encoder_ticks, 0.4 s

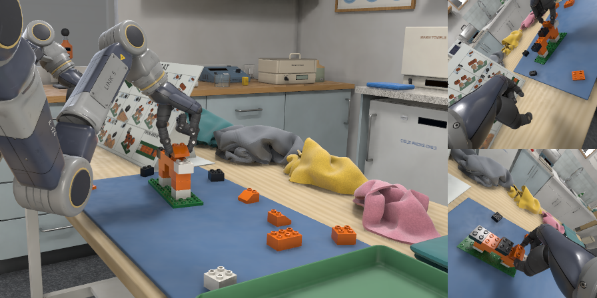R joints -50 42 6 89 -33 -102 36, 479 80 120, 1 0 -100, 99 -12 1, 16, tips 15 25 124, 15 67 126, 6 45 63, -10 43 56, -22 42 51. L joints 70 34 -24 107 57 -114 -42, 378 391 122, 0 -1 -100, -86 51 -1, 25, tips 15 -19 124, 15 -75 125, 6 -44 74, -10 -40 66, -21 -39 59. Torso joints 534. Base. Camera 44 -829 338, 50 84 -22, 86 -51 2
1479,2525,2119,3056,1671,893,2460,16,15,25,124,15,67,126,6,45,63,-10,43,56,-22,42,51,2844,2439,1775,3267,2698,746,1565,25,15,-19,124,15,-75,125,6,-44,74,-10,-40,66,-21,-39,59,534,0,0,2048

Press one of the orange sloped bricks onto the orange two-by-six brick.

1477,2532,2120,3040,1670,891,2468,1,15,34,122,16,58,124,6,45,62,-11,43,56,-22,42,51,2844,2439,1775,3267,2698,747,1565,25,16,-19,124,15,-75,125,6,-44,74,-10,-40,66,-21,-39,59,534,0,0,2048
